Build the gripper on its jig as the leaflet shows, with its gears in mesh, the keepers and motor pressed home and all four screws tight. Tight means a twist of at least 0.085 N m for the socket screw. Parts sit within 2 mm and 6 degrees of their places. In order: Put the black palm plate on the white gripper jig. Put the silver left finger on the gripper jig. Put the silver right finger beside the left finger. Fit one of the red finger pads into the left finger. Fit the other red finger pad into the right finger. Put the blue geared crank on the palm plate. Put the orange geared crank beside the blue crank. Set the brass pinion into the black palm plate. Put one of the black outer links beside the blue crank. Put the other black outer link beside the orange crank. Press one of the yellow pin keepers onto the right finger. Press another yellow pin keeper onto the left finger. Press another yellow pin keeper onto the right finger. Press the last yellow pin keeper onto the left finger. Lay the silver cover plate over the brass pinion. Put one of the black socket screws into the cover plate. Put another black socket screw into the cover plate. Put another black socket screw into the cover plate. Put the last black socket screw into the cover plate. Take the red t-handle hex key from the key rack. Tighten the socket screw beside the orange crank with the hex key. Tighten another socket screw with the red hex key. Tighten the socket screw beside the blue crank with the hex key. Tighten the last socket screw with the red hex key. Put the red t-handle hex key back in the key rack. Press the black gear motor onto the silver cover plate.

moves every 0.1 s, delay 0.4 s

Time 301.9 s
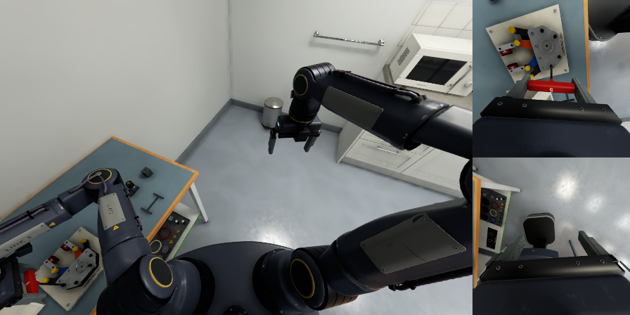C551 R536603342500600500600500506110e567534270 L341658260499600500570500429083e388616319

L500493499499539500500e501492499
L500494499500534500500e500496499
L500495499500527500500
L500496499500519500500
L501497499500512500500
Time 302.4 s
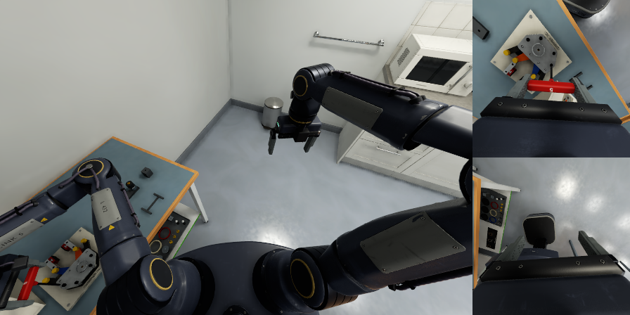C551 R536604342500600500600500506110e567535271 L340655260500600499514499401083e390603320

L501498499500506500500
hold
hold
L501499499500500500500
Le503482498
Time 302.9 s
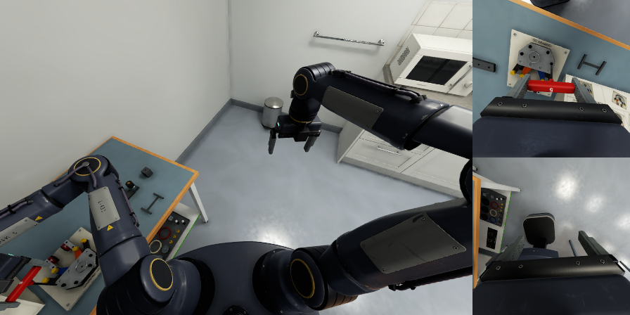C551 R536603342500600500600500506110e567534270 L340653259499600499475499403083e390601320

Le507460494
Le509451490
Le509452486
Le509454483
Le508456479
Le507459476
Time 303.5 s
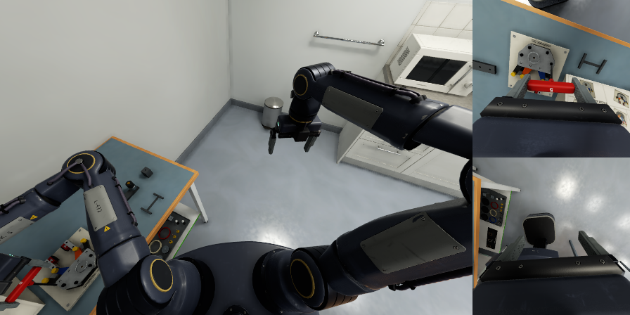C551 R536603342500600500600500506110e567534270 L340653259500600500474499403083e392587317

L501499499e506463473
Le505465471
Le505468469
Le504472468
Le503476467
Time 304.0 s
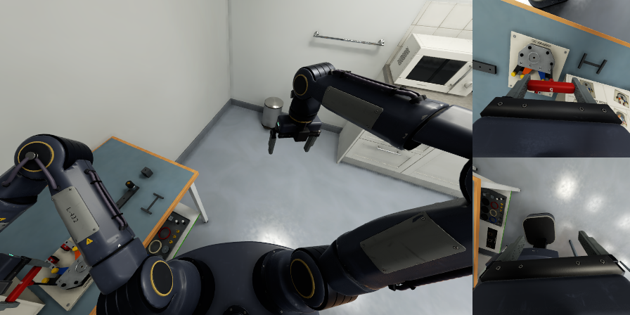C551 R536603342500600500600500506110e567534271 L340653259500600499474499403083e396564305

Le502481471
hold
hold
hold
L501507498501501500500
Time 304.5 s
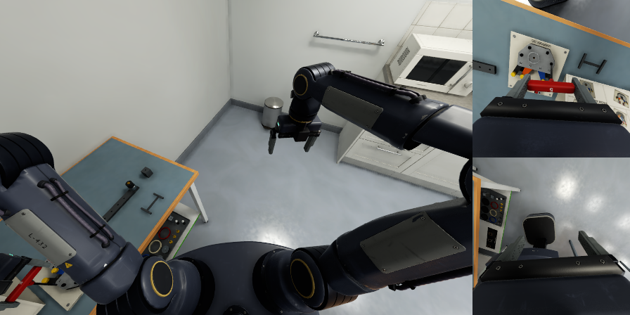C551 R536603342500600500600500506110e567534271 L340653260499600499474499403083e398549289

L502515498
L501515498501500501500
L501510498
L501507498
L501505499
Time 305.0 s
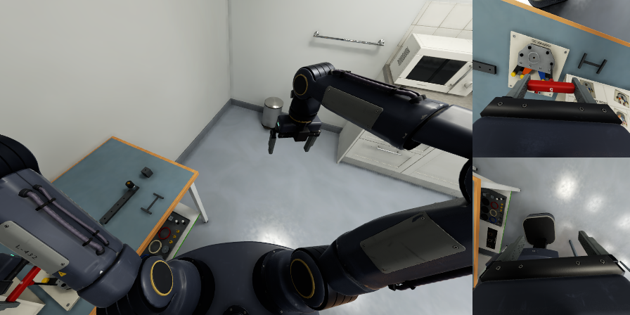C551 R536603342500600500600500506110e567534271 L340655259500600500474500404083e395550288

L501503499500500500500
hold
hold
L501500499500524499500
L501499499499549499500
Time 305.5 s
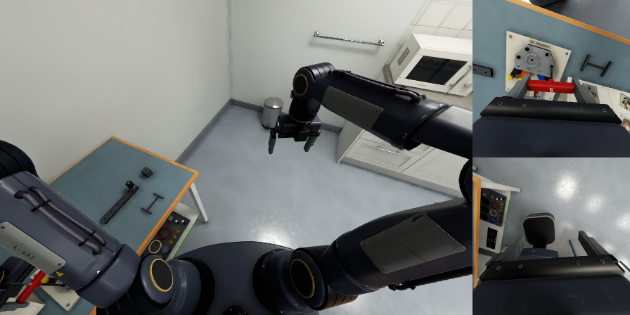C551 R536603342500600500600500506110e567534271 L340660259499600501474500404083e393552288

L501499499499559499500
L501499498500559499500
L501499498501558499500
L501499498500558499500
L501499499500560500500
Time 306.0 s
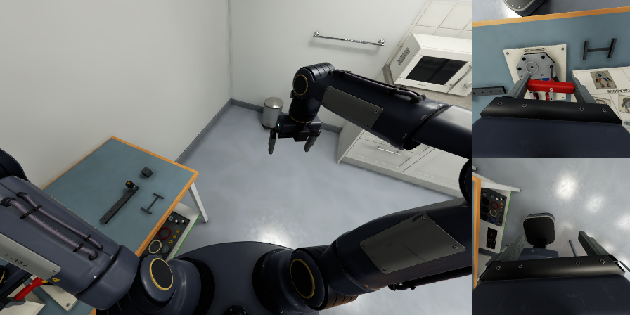C551 R536603342500600500600500506110e567534271 L340660259500600500425500434083e393549282

L501499499500558500500
L500499499500559499500
L500499499500558499500
L501499499500558499500
L501499499500559500500
